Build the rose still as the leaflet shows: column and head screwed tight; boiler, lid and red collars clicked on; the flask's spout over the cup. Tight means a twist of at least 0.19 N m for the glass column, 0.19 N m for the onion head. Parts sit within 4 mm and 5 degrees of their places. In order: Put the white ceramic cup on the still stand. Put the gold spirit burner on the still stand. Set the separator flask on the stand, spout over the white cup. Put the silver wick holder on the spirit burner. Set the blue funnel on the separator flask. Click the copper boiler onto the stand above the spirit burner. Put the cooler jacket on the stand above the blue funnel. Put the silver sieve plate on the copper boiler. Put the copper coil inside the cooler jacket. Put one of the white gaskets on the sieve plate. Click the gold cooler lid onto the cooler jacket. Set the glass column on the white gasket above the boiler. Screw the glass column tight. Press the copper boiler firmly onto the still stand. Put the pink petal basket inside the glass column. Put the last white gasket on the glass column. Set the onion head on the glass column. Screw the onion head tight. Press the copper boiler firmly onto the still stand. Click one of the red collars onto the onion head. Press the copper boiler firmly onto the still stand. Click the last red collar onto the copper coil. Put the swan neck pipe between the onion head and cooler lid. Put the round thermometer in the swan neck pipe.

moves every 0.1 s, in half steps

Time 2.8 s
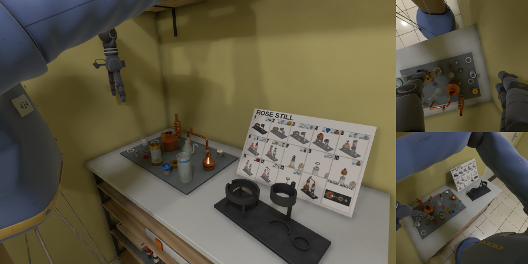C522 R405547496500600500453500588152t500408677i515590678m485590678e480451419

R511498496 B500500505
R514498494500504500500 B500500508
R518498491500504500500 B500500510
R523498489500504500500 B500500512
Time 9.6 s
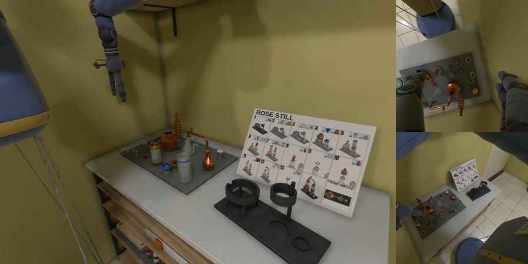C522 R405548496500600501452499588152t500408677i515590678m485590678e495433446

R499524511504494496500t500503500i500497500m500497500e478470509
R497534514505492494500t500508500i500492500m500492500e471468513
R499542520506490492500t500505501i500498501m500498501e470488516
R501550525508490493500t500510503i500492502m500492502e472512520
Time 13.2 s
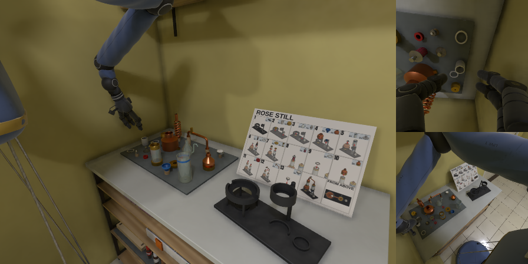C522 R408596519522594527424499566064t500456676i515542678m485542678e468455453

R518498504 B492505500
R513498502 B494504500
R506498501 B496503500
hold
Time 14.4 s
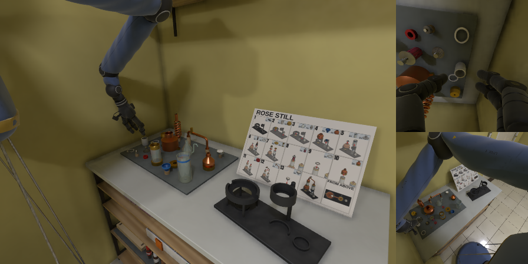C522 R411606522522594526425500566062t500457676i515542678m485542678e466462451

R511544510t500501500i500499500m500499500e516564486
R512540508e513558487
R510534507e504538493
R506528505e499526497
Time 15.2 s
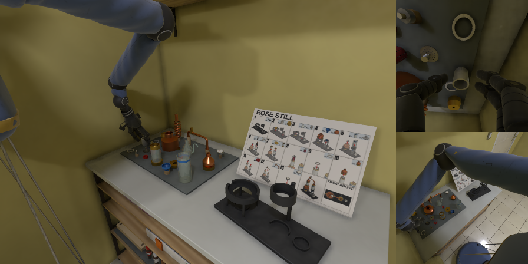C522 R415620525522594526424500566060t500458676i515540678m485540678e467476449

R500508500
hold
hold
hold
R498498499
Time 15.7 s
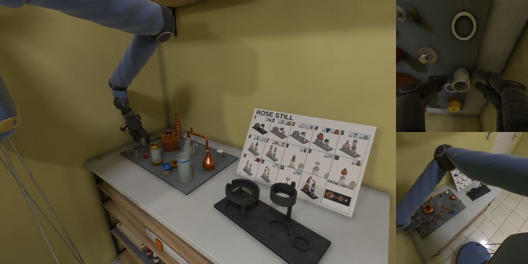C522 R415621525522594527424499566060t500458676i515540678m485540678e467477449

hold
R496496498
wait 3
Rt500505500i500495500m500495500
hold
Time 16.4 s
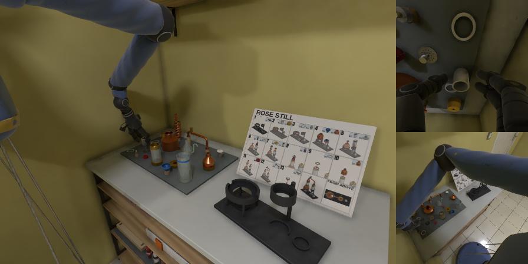C522 R415621525522594527424499566059t500459676i515540678m485540678e467477449

Rt500505500i500495500m500495500
Rt500505500i500495500m500495500
Rt500505500i500495500m500495500
Rt500505500i500495500m500495500
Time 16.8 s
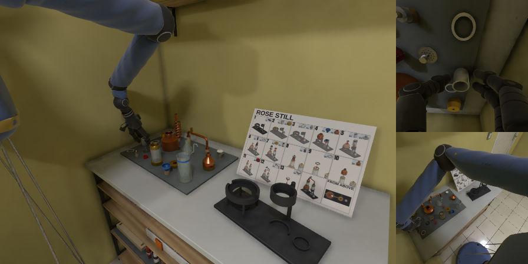C522 R415621525522594527424499566046t500465677i515533678m485533678e467477449

Rt500505500i500495500m500495500
Rt500505500i500495500m500495500
Rt500505500i500495500m500495500
Rt500505500i500495500m500495500
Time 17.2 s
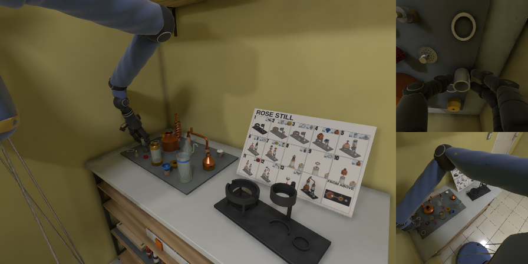C522 R415621525522594527424499566034t500471677i515528678m485528678e467477449

Rt500505500i500495500m500495500
Rt500501500i500495500m500495500
Rt500499500i500495500m500500499
Ri500495500
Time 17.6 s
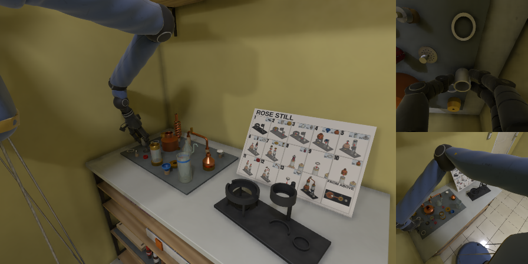C522 R415621525522594527424499566029t500472677i515522678m485525679e467477449

Ri500495500m500501500
Rt500506498i500498499m500496499
Rt500510497i500496498m500493499
Rt500507498i500498498m500494499
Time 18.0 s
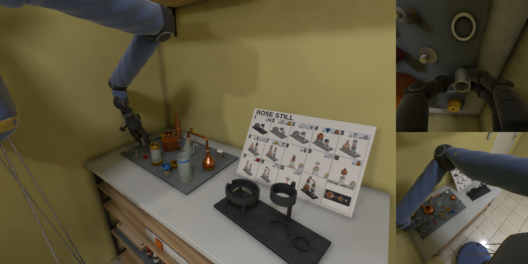C522 R415621525522594527424499566027t500473676i515521678m485525678e467477449

Ri500497499
Rt500507498i500496498m500493498
Rt500508498i500495499
R498496499m500492498
R498492499
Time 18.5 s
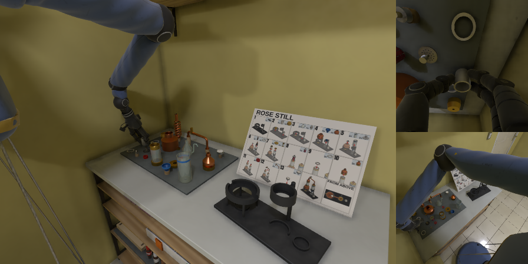C522 R415621525522594527424499566026t500474676i515520678m485525678e467477449

R497488501i500495498
R497484501t500509497
R498476499
R499466497m500491497
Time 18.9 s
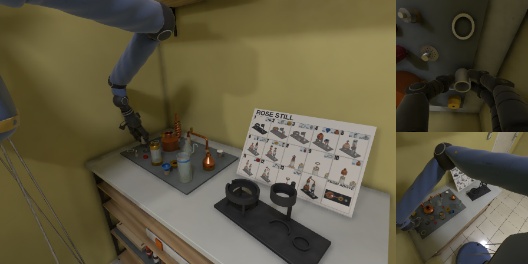C522 R415618525522594527424499566026t500474676i515520677m485525678e467475449

R499456497i500495498
R496450496e509466500
R497444492t500510497i500494498e509460500
R498438490e513458497
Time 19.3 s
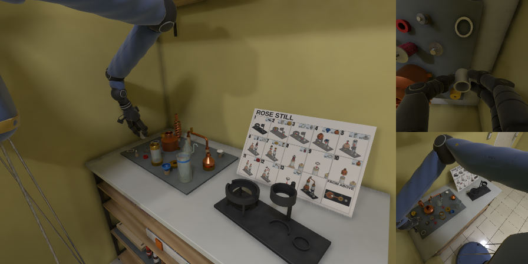C522 R415608524522594527424499565025t500474676i515520677m485525678e470468448

R499434488m500490497e516458495
R500432487t500511496e517456493
R505436480e523458489
R514442471
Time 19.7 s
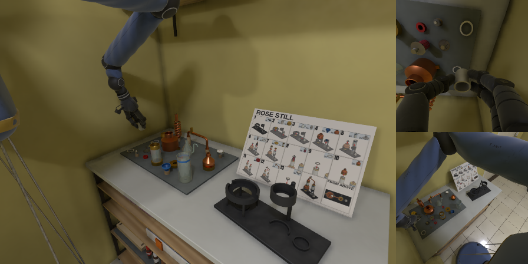C522 R416594521522594527424499565025t500474676i515520677m485525678e474458447

R523454458498498499500
R532458449
R540468437500498500500e556470459
R548476430499496502500e565472450
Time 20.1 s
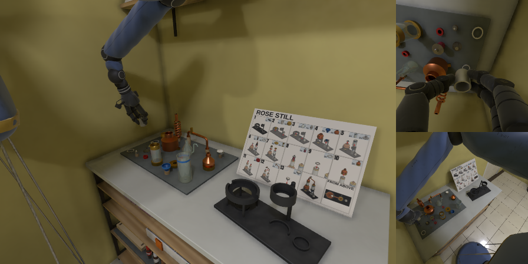C522 R422586510522594528423499564025t500475676i515519677m485525678e484451440

R550480426e569476442
R552478426498496499500e564478442
R553478424498496499500e563480440
R552478423498496499500e563480435
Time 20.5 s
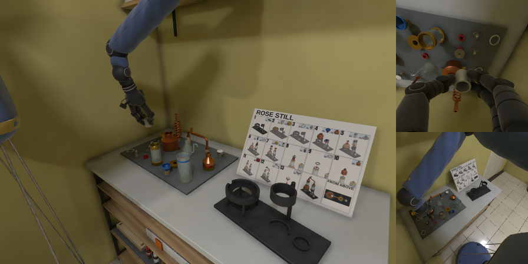C522 R434581494521594528421499562024t500475676i515519677m485525678e498445427

R551480425498496499500e562482433
R551484425498496499500e563484426
R550486426500496500500e560486425
R551490425500496500500e560490418
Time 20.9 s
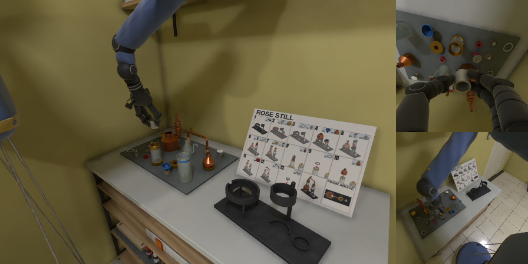C522 R445578478520594529419499559024t500475676i515519677m485525678e510441412

R552490426498496499500t500510497m500489496e557492417
R554494422498496499500e560496407
R554498422498494499500e559500400
R555496420498494499500e558500392
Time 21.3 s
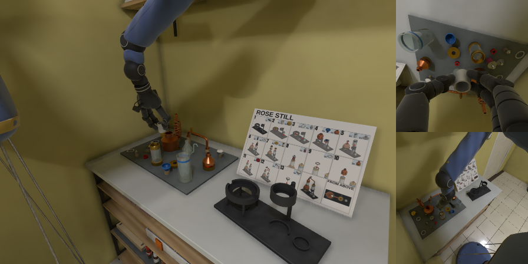C522 R458577462519594529417499556024t500475676i515519677m485525678e522439393

R552498421500496500500e553504388
R552496426500496500500e549504384
R552498426498494499500e545506377
R552498426498494499500e541506373
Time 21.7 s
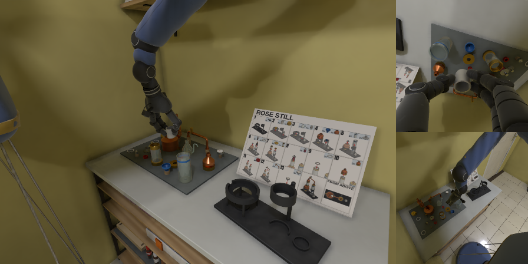C522 R469577445518594530415499553024t500475676i515519677m485525678e532440370

R552498423500496500500e535508366
R550498422500496500500e530510359
R552498423500494500500e524514353
R552498423498494499500e516514345
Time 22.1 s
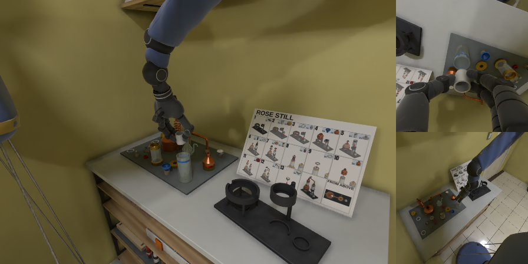C522 R481577429516594531413499549024t500475676i515519677m485525678e539441342

R552500423498496499500e507516345
R552498421500496500500e498516341
R552496421500494500500e489516338
R551496420500494500500e480520338
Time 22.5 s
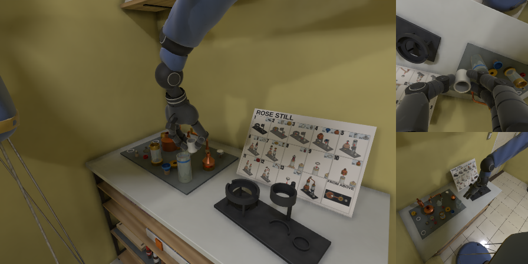C522 R493577412515594531411499546024t500475676i515518677m485525678e539444310

R550496422500496500500i500496499m500488496e471524343
R553494424500496500500e462522347
R555496425498494499500e453526352
R552496426499494497500e447532360
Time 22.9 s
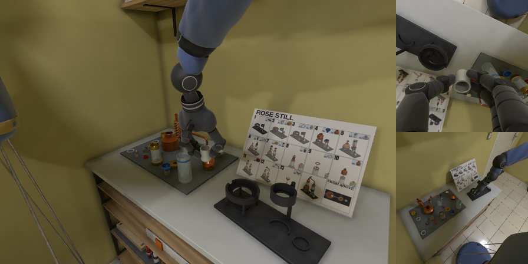C522 R505577395513594532409499542024t500475676i515518677m485524678e531449278

R552496426501496498500e440536363
R552496426500496500500e432548366
R550494431500496500500e435542388
R544498439498496499500
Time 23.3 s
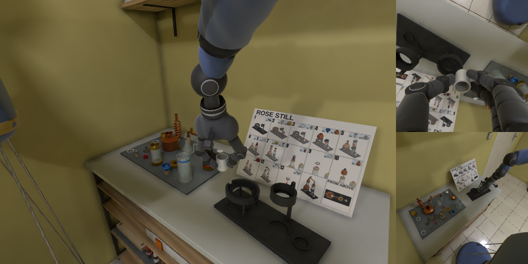C522 R516577379512594533408498539024t500475676i515518677m485524678e518457251

R533498456
R524498469498498499500
R513498482
R504498491
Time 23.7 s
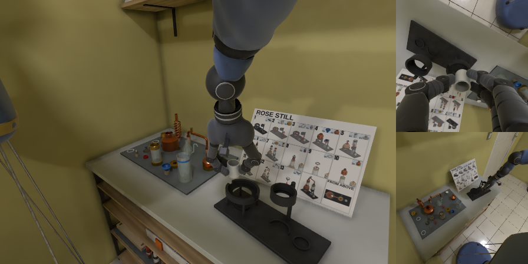C522 R522577372512594532407499537024t500475676i515518677m485524678e512460243

R499496497501500498500
hold
hold
hold
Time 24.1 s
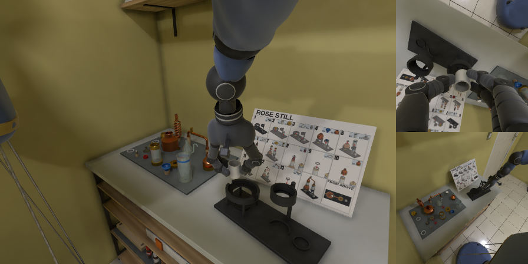C522 R523577371512594533407499537024t500475676i515518677m485524678e511460242

hold
hold
R495496502
hold
hold
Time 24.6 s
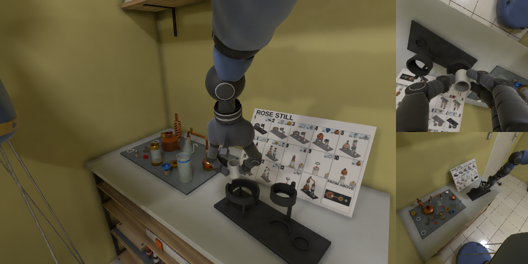C522 R522577372512594532407499537024t500475676i515518677m485524678e511460242

hold
R504498496500496500500
R514500489500490500500
R523500480498484499500
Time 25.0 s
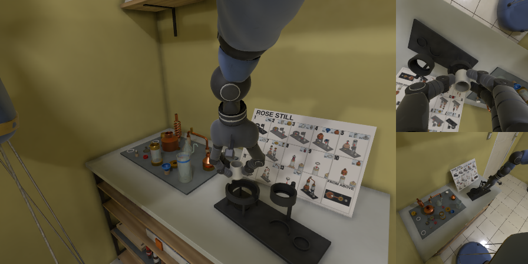C522 R525577370510594533405499532024t500475676i515518677m485524678e510460241

R531500473497480501500
R543502468497476501500i500497500
R550506462498472499500
R554506458498468499500
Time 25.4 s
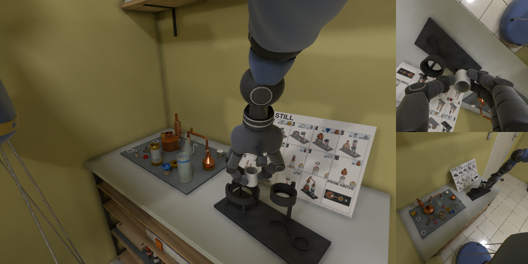C522 R535579363504594533401499513024t500475676i515519678m485525678e507461236

R554504458497468501500
R553502460496470500500
R553502461496470498500
R551506465496470498500
